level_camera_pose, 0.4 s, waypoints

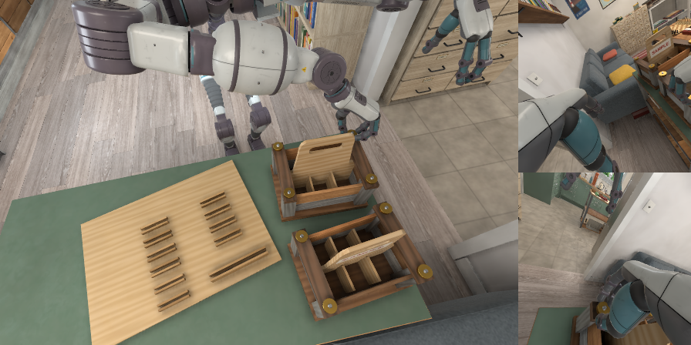R 238 611 486, 0 100 1, 95 0 -30, 21, tips 22 36 153, 36 77 155, 8 77 155. L 477 477 605, 1 100 0, -34 0 94, 119, tips 21 14 152, 30 -130 154, 6 -130 154. Camera 1523, -6 86 50, 100 7 0
R559653371500600501595500470021t500500500i500500500m500500500 L619619401501600500466500594119t500500500i500500500m500500500

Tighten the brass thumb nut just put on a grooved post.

R560652372500600501595500470037t500491500i499512499m500511499
